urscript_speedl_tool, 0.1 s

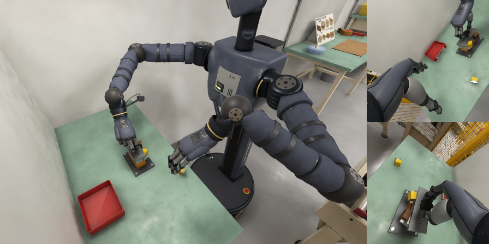R -230 618 529, -1 100 0, 42 0 -91, 21, tips 15 30 124, 24 65 125, 6 68 125, -10 43 56, -22 42 51. L 18 474 340, 0 100 0, 98 0 19, 96, tips 15 12 123, 21 -106 124, 4 -106 125, -13 -107 122, -28 -104 102. Base. Camera 737, -1 68 74, 100 1 0

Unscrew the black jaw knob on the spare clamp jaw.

speedl(in_tool([-0.004, -0.005, -0.001, 0.00, -0.01, -1.26]), a=5) # right
rq_move(239) # right
set_thumb([0.000, 0.000, 0.000]) # right
set_index([0.000, 0.000, 0.000]) # right
set_middle([0.000, 0.000, 0.000]) # right
set_ring([0.000, 0.000, 0.000]) # right
set_little([0.000, 0.000, 0.000]) # right
speedl(in_tool([0.004, -0.007, 0.000, 0.00, 0.00, 0.00]), a=5) # left
rq_move(0) # left
set_thumb([0.000, 0.000, 0.000]) # left
set_index([0.000, 0.000, 0.000]) # left
set_middle([0.000, 0.000, 0.000]) # left
set_ring([0.000, 0.000, 0.000]) # left
set_little([0.000, 0.000, 0.000]) # left
set_base([0.000, 0.000, 0.00])
